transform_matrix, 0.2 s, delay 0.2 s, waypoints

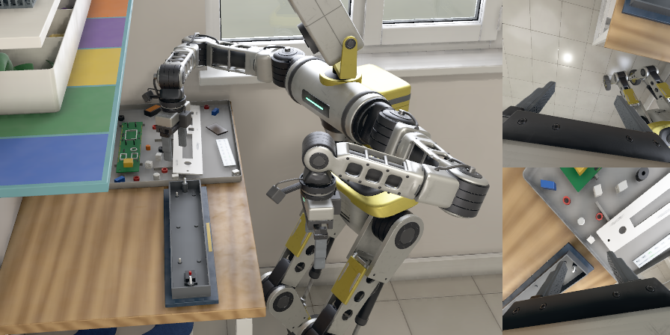R 381 -254 115, 0 0 -100, -78 -63 0, 75. L 359 379 199, 0 0 -100, -42 -91 0, 110. Base. Camera 1049 1363 1075, -42 -75 -51, -87 49 -1
right matrix: 0.630 -0.777 0.004 0.381 -0.777 -0.630 0.001 -0.254 0.002 -0.004 -1.000 0.115; gripper: 0.075
left matrix: 0.906 -0.424 -0.004 0.359 -0.424 -0.906 -0.001 0.379 -0.004 0.003 -1.000 0.199; gripper: 0.110
base: 0.000 0.000 0.000

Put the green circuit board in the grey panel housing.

right matrix: 0.630 -0.777 0.003 0.381 -0.777 -0.630 0.000 -0.254 0.002 -0.002 -1.000 0.116
left matrix: 0.910 -0.414 0.005 0.359 -0.414 -0.910 0.000 0.379 0.004 -0.002 -1.000 0.199
base: 0.000 0.000 -0.109
